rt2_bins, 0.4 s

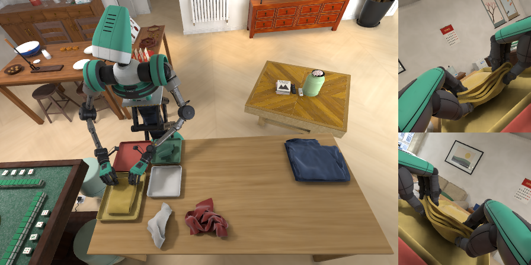R 578 -104 43, 52 39 -76, 73 26 63, 6, tips 17 31 125, 19 52 126, 3 51 126, -13 46 121, -28 49 109. L 578 -8 43, 52 -39 -76, -72 27 -64, 6, tips 16 -34 126, 21 -56 127, 4 -54 127, -13 -48 122, -28 -49 109. Base. Camera 1057 504 1108, -61 -7 -79, 0 100 -9

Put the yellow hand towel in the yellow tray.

0 130 128 120 128 118 128 255 128 128 128 128 128 128 128 128 128 128 128 128 128 128 128 130 129 120 128 117 128 254 127 132 130 128 126 129 127 126 129 128 128 128 128 128 128 128 128 128
